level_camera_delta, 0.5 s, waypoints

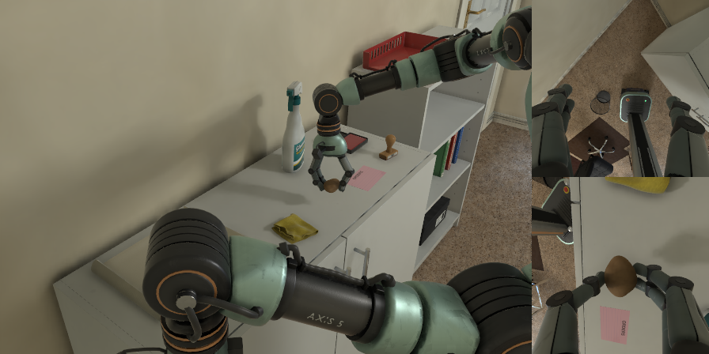R 174 715 1126, 10 99 -12, -86 15 49, 34, tips 0 -27 146, 12 25 146, -12 25 146. L -65 511 315, 0 100 0, -10 0 100, 126, tips 0 75 145, 12 -74 147, -12 -74 147. Camera 778, 0 52 85, 100 0 0

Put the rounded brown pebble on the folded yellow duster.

R418500410512500511486t500505499i500496499m500496499 L500500499500500500500
